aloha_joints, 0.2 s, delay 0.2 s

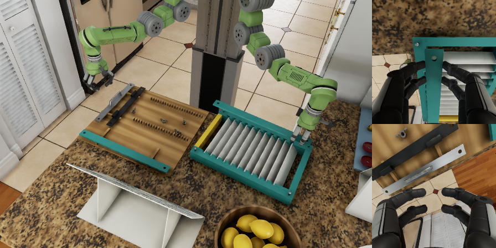R joints 20 -14 85 35 49 -133 54, 489 -346 114, 0 0 -100, 90 -43 1, 27, tips 18 -21 130, 18 22 131, -18 22 131, -18 -21 131. L joints 51 -2 74 35 128 140 -110, 379 546 117, 0 -5 -100, 100 -9 0, 28, tips 19 21 146, 18 -22 146, -18 -22 146, -18 22 146. Torso joints 841. Base. Camera 1348 477 1053, -63 -28 -72, -44 90 3
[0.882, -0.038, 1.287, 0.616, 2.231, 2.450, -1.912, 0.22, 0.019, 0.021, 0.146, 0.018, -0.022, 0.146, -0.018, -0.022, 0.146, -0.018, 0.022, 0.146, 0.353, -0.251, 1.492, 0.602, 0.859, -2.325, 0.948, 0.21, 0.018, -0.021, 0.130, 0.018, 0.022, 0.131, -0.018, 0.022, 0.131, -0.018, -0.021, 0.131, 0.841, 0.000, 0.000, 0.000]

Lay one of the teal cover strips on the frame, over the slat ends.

[0.924, 0.001, 1.189, 0.629, 2.288, 2.363, -1.895, 0.10, 0.018, 0.002, 0.138, 0.018, 0.005, 0.135, -0.018, 0.005, 0.135, -0.018, -0.004, 0.135, 0.353, -0.251, 1.491, 0.602, 0.858, -2.324, 0.948, 0.21, 0.018, -0.021, 0.130, 0.018, 0.021, 0.131, -0.018, 0.021, 0.130, -0.018, -0.021, 0.131, 0.841, 0.000, 0.000, 0.000]
